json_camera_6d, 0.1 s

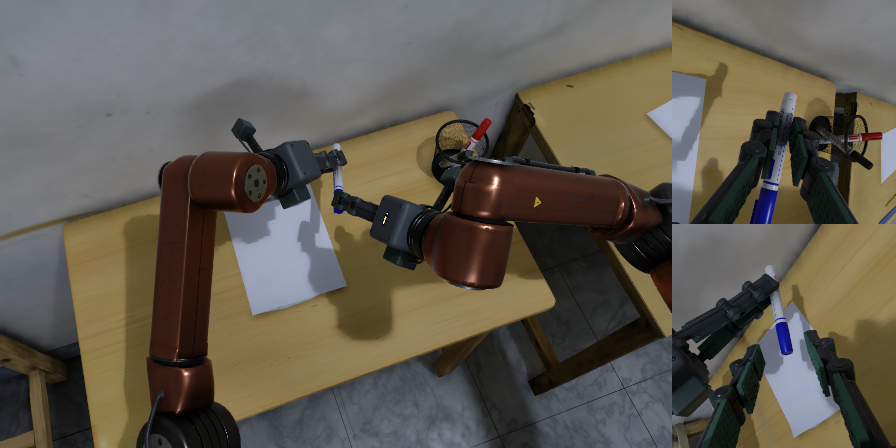R 34 -26 850, -44 -22 87, 83 28 49, 46. L -9 -103 930, 46 -19 87, 79 -36 -50, 14. Camera 935, -1 -43 -90
{"right": {"position": [0.034, -0.026, 0.850], "rotation": [0.347, -0.936, -0.056, 0.826, 0.277, 0.491], "gripper": 0.046}, "left": {"position": [-0.009, -0.103, 0.930], "rotation": [-0.407, -0.913, 0.018, 0.789, -0.361, -0.497], "gripper": 0.014}}

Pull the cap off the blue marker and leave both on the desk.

{"right": {"position": [0.030, -0.029, 0.858], "rotation": [0.346, -0.937, -0.056, 0.826, 0.276, 0.492], "gripper": 0.034}, "left": {"position": [-0.009, -0.103, 0.931], "rotation": [-0.407, -0.913, 0.018, 0.789, -0.361, -0.497], "gripper": 0.000}}
